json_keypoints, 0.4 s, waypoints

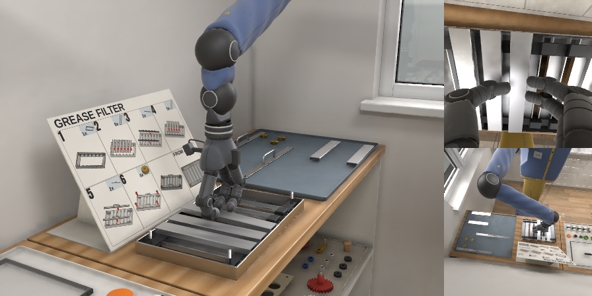R 641 116 37, 0 0 -100, 10 -99 0, 26, tips 0 -24 159, 15 24 160, -15 24 160. Base. Camera 56 973 488, 54 -80 -28, -83 -56 -1
{"arm": {"points": [640.8, 115.7, 157.1, 638.5, 139.0, 37.2, 643.2, 93.2, 37.1], "thumb": [0.0, -24.5, 159.0], "index": [15.2, 24.0, 160.2], "middle": [-15.2, 24.0, 160.2]}, "base": [0.0, 0.0, 0.000]}

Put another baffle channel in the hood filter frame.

{"arm": {"points": [641.1, 116.3, 151.2, 639.6, 132.2, 31.2, 642.8, 101.0, 31.1], "thumb": [0.0, -16.5, 154.9], "index": [15.2, 17.0, 157.3], "middle": [-15.2, 18.1, 157.3]}}
